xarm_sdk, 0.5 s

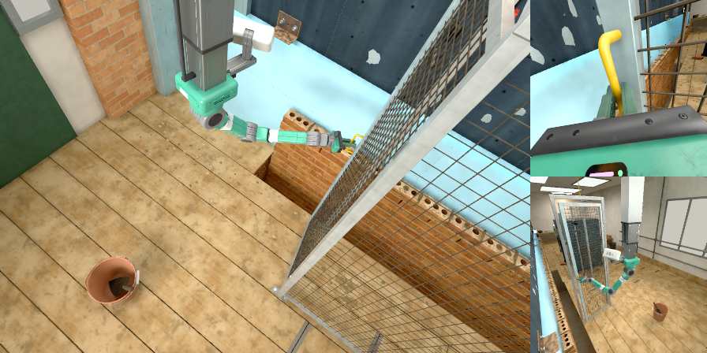R 601 -460 1064, 75 -66 -7, -66 -75 0, 12. Base. Camera -564 -752 2349, 43 29 -85, 72 -68 14
arm.set_servo_cartesian([601.5, -460.1, 1064.1, -177.4, -85.7, -44.0])
arm.set_gripper_position(91)
base.move(0.0, 0.0, 0.0)

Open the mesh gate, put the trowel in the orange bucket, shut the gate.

arm.set_servo_cartesian([632.2, -555.2, 1063.2, -180.1, -83.2, -51.3])
arm.set_gripper_position(11)
